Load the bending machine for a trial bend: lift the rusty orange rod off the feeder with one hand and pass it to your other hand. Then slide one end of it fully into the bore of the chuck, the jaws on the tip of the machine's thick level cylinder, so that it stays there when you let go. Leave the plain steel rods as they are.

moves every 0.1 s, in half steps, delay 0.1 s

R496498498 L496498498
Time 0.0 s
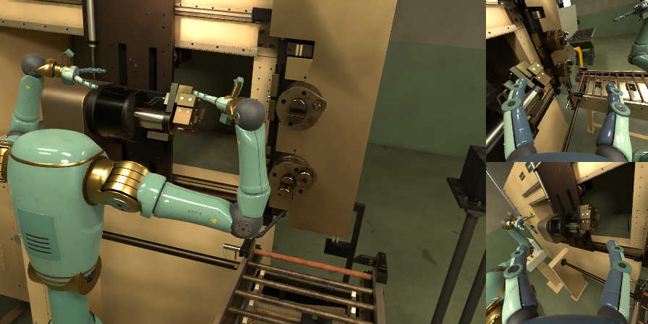C523 R489563490454507588585530543083t500451596i500549597e511622452 L403567541598514510506527404083t500550596i500451597e341620541

hold
R494496499501498506500
R492490501503494516500
R490484503502490528500 L498500498
R488478505501486538500
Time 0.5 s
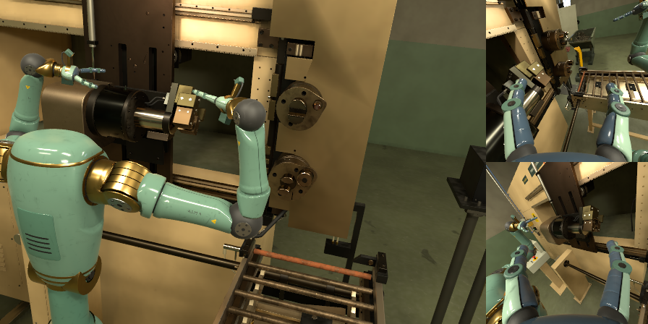C523 R488562490452504587583534544083t500450596i500549597e510623453 L403567541598514510506526404083t500550596i500451597e341620541

R485474507502480550500
R488468505500476562500e495520508
R490464503498468572500e493522505
R496460502497462582500e491528509
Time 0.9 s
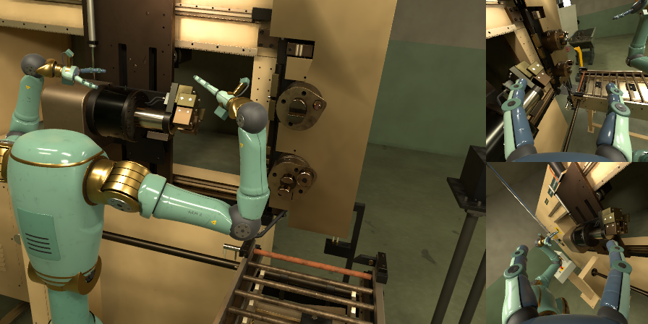C523 R486556492442484580558560555083t500450596i500549597e510626455 L403567541598514510506526404083t500550596i500451597e341620541

R504456500494454590500e491528515
R516456497491444598500e491530515
R533458495491434604500
R551462494492426610500
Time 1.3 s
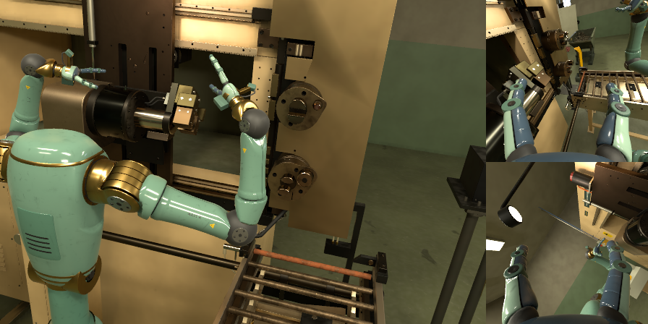C523 R487547492441447561490580559083t500450596i500549597e508631457 L403567541598514510506526404083t500550596i500451597e341620541

R566472498494418614500
R584488503496412616500
R600506509502406617500
R611528516511402619500
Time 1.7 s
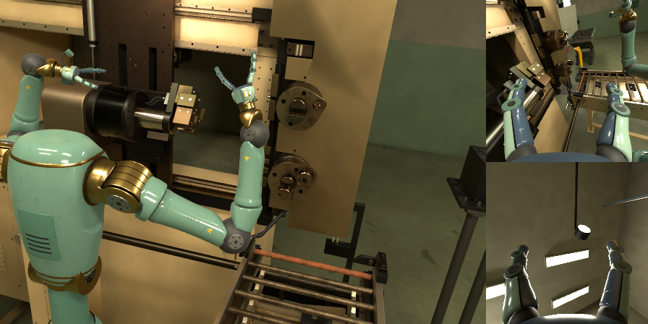C523 R505540492479409535405527514083t500450596i500549597e504641460 L403567541598514510506526404083t500550596i500451597e341620541

R614554526519404622500e472540522
R613580534527408621500e473538514
R605604537535416622500e471538509
R592626544541424622500e471536509
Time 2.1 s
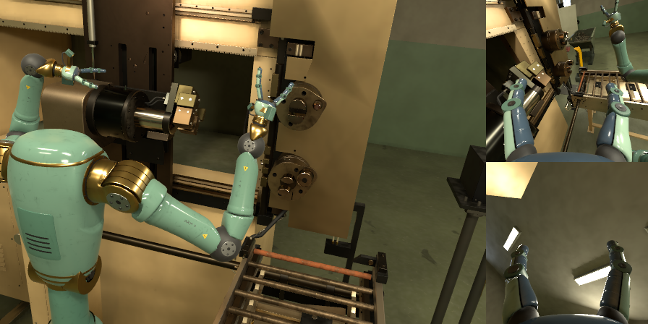C523 R527551497534410527423457454083t500450596i500549597e499647462 L403567541598514510506526404083t500550596i500451597e341620541

R574644547548436621500e471534507
R552656545550452619500e471532507
R531662541548466615500e471530505
R509664535544480610500e469528505
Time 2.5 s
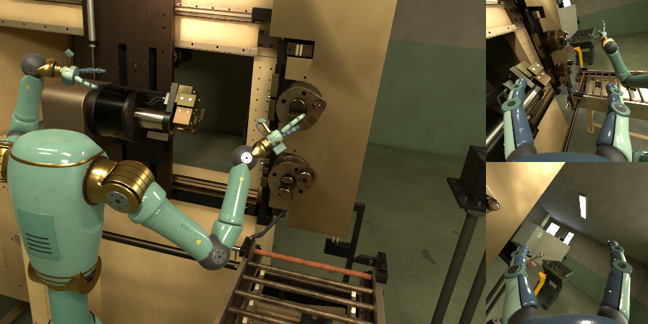C523 R545582508583455533505447416083t500450596i500549597e493655464 L403567541598514510506526404083t500550596i500451597e341620541

R492664525541492606500e470526503
R480664516537504602500e468528503
R473658506532516593500e463528505
R468646497527522583500e464526503
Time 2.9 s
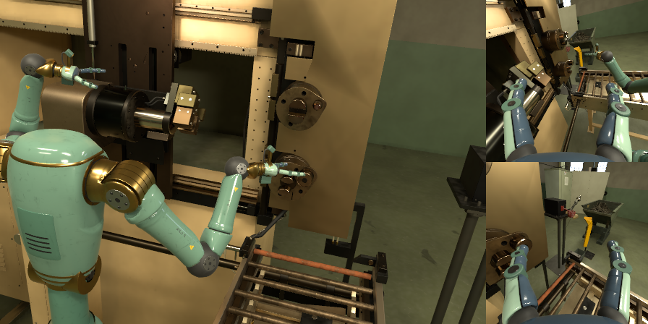C523 R544623515591523535536500407083t500450596i500549597e484662464 L403567541598514510506526404083t500550596i500451597e341620541

R464626493520526570500e466522501
R463606491513526559500e472518504
R465582489510524547500e476514504
R471560491507518535500e482510502
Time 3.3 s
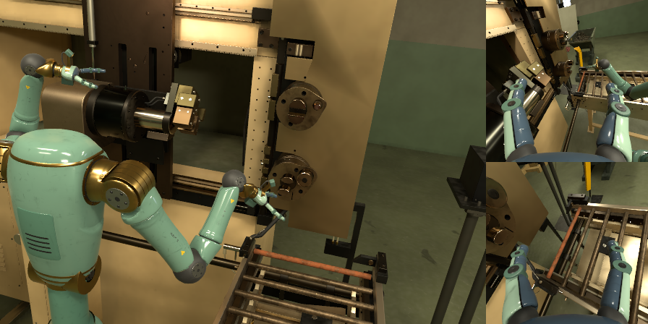C523 R538647514577558527515524404083t500450596i500549597e479666464 L403567541598514510506526404083t500550596i500451597e341620541

R479540492504512522500e488506501
R488520495501506512500
hold
R498498498
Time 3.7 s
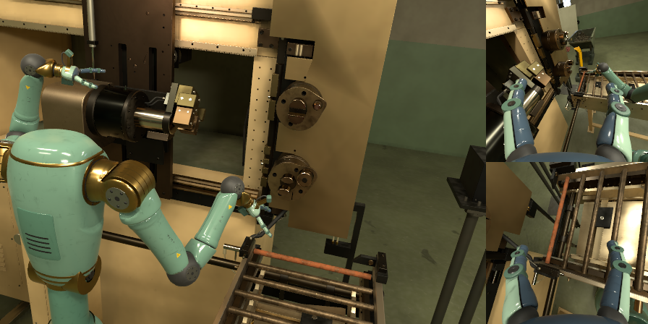C523 R533657512567571522500529404083t500450596i500549597e476668464 L403567541598514510506526404083t500550596i500451597e341620541

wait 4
R498498496
R498496496
hold
hold
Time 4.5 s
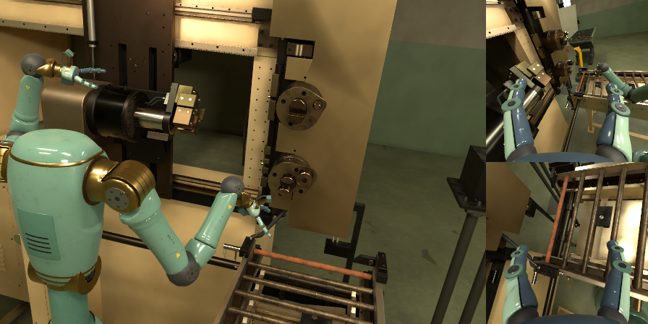C523 R533657512567571522501529404083t500450596i500549597e475668464 L403567541598514510506526404083t500550596i500451597e341620541

hold
R498500498 L498500498
R498508498e482514524 L498508498e492508497
R500522498e466532543 L498520498e484518497
R498534498e463544551 L498534498e482530496
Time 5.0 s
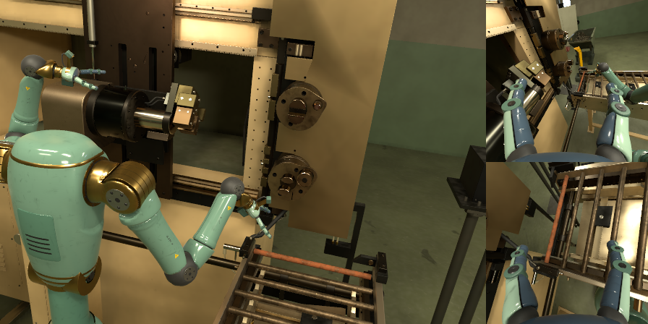C523 R533659512567571522500529404083t500450596i500549597e474669465 L403568541598514510506526404083t500550596i500451597e341621541

R498544498e464548547 L498546498e484542497
R500554498e460548545 L498554498e482550494
R500552498e467544537 L500552496e486548495
R498544498e477540532 L500544496e492544497
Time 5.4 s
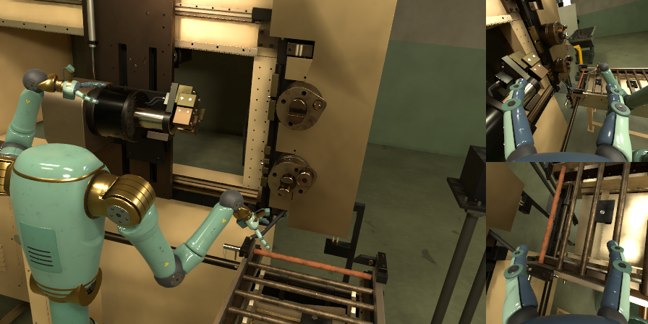C523 R533669512567571522500529404083t500450596i500549597e465679475 L403579541598514510506526404083t500550596i500451597e337629540

R498540498e483538529 L500540496e496540500
R500540498e485538529 L498540498e496540500
R500542498e483538529 L498542498e494542499
R500540496e485536529 L500540498e496540502
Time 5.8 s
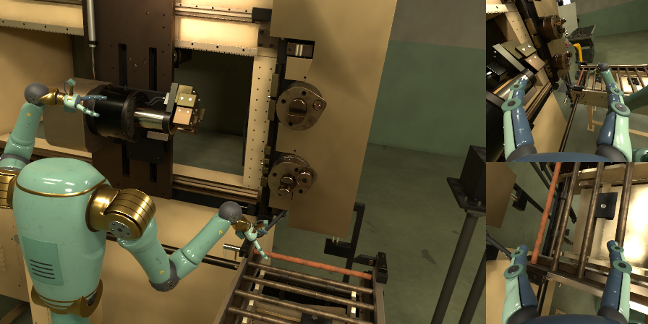C523 R533680512567571521500529404083t500450596i500549597e460690482 L403589541598514510506526404083t500550596i500451597e335640539

R500540498e485534529 L500540496e496540502
R500540498e483532531 L500540496e496540502
R500538498e483530533 L500540496e494538501
R498534498e485528537 L498534496e496534502
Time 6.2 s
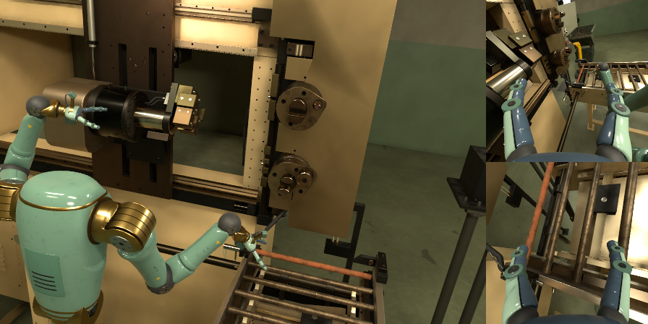C523 R533687512567571522500529404083t500450596i500549597e457695487 L403597541598514510506526404083t500550596i500451597e334646540

R498526498e488522539 L498524496e500526504
R500512498e487506537 L500512496e500514504
Re490494525 Le498504500
R500500496
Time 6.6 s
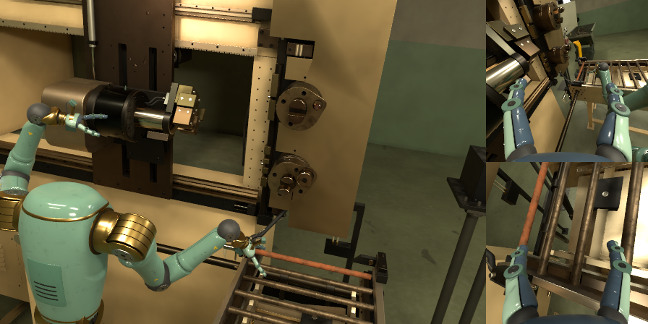C523 R533692512567571521500529404083t500450596i500549597e454700495 L403602541598514510506527404083t500550596i500451597e333652540

hold
hold
R513502513t500501500i500498500
R528502529t500511500i500488500
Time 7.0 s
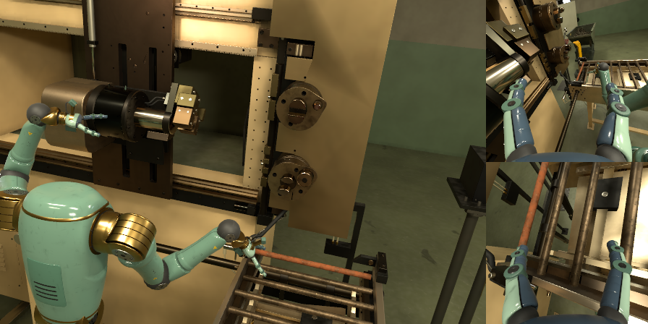C523 R533692512567571521500529404083t500450596i500549597e453699496 L403602541598514510506526404083t500550596i500451597e333651540

R542504546t500512500
R553510557t500511500i500489500
R559516561502502500500t500508499i500490499
R561522562t500506500i500489500
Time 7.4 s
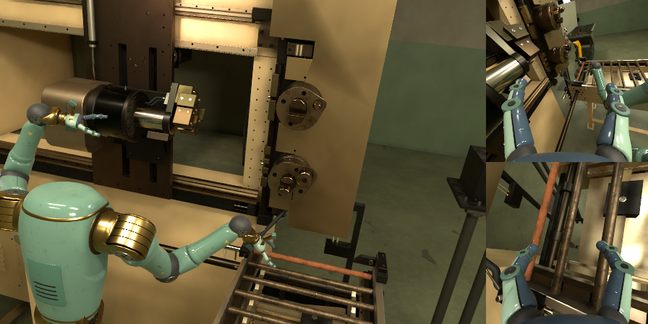C523 R542694523567571521500529404063t500463597i500537597e459695499 L403602541598514510506526404083t500550596i500451597e333651540

R559528557t500505500i500490500
R558536553t500505500i500495500
R558544549t500506500i500497500
R554550543t500499500i500494499
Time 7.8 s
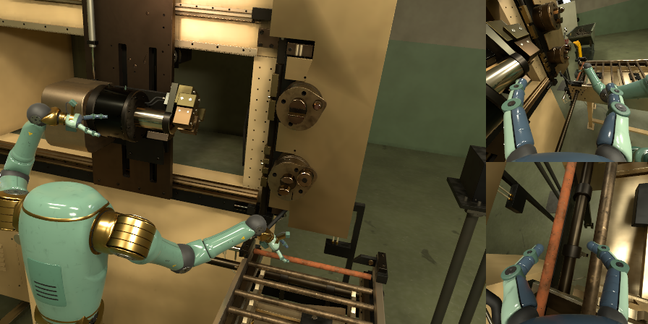C523 R555701536567571521499529404046t500469597i500527597e469688502 L403602541598514510506526404083t500550596i500451597e333651540

R547554534t500511499i500477494
R540554526t500501500i500499500
R529548515i500503501
R519538508t500498500i500512502
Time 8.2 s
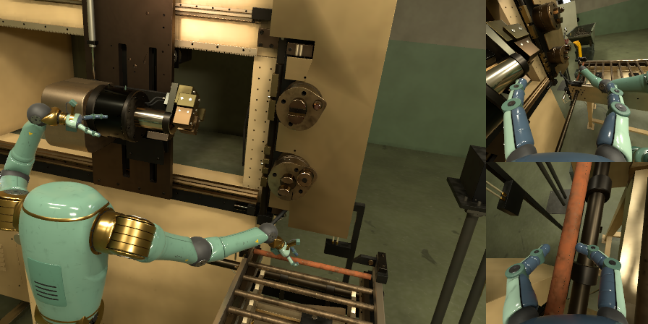C523 R565712543568571521499529404030t500475596i500516595e481681502 L403602541598514510506526404083t500550596i500451597e333651540

R508522501
R500506498t500501500i500503500
hold
hold
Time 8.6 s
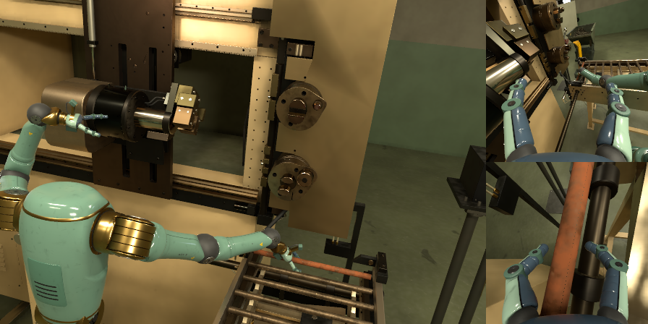C523 R567716544567571521500529404040t500474597i500525597e486677500 L403602541598514510506526404083t500550596i500451597e333651540

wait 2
R496498496
hold
R496496496
hold
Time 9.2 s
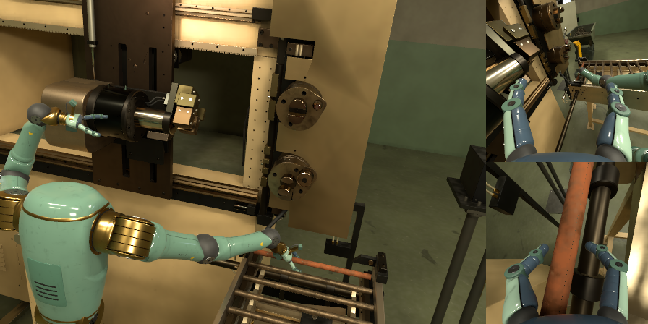C523 R567716544567571521500529404040t500474597i500525597e486677500 L403602541598514510506526404083t500550596i500451597e333651540

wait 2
Rt500505500i500495500
hold
Rt500505500i500495500
Rt500505500i500495500
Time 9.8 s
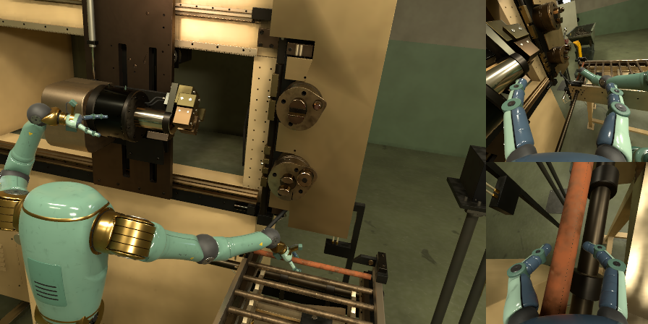C523 R567716544567571521500529404032t500478597i500522597e486677500 L403602541598514510506526404083t500550596i500451597e333651540

Rt500505500i500495500
Rt500505500i500495500
Rt500505500i500495500
Rt500505500i500495500
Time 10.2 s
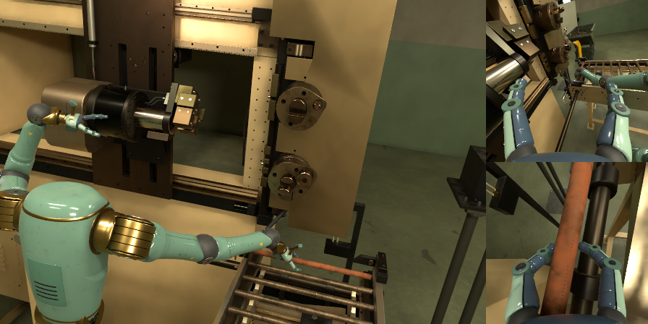C523 R567716544567571521500529404022t500484597i500516597e486677500 L403602541598514510506526404083t500550596i500451597e333651540

Rt500505500i500495500
Rt500505500i500495500
Rt500505500i500495500
Rt500505500i500495500
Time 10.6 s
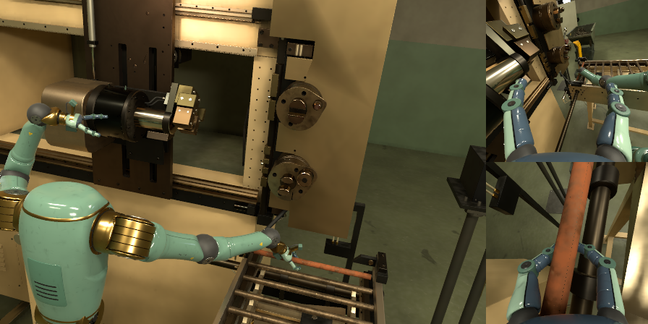C523 R567716544567571521500529404010t500490597i500511597e486677500 L403602541598514510506526404083t500550596i500451597e333651540

Rt500505500i500495500
Rt500505500i500495500
Rt500505500i500495500
Rt500503500
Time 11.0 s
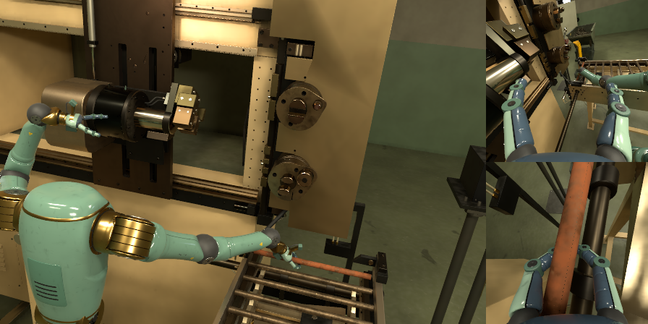C523 R567716544567571521500529404000t500496597i500505597e486677500 L403602541598514510506526404083t500550596i500451597e333651540

R496494498497500492500t500508495i500488493
R496488498490502479500t500518487i500475481
R494482495487502469500t500525477i500467465
R494474495485500465500t500526476i500468464
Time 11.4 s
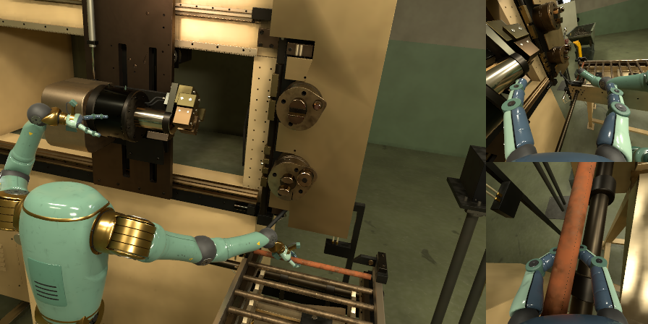C523 R567715544574565518502525403000t500497596i500502595e484679500 L403602541598514510506526404083t500550596i500451597e333651540

R495462493485500465500t500526476i500468465 L496498496
R495448492485502465500t500525478
R491438491488502473500i500467464
R491434489493500483500t500521483i500465461
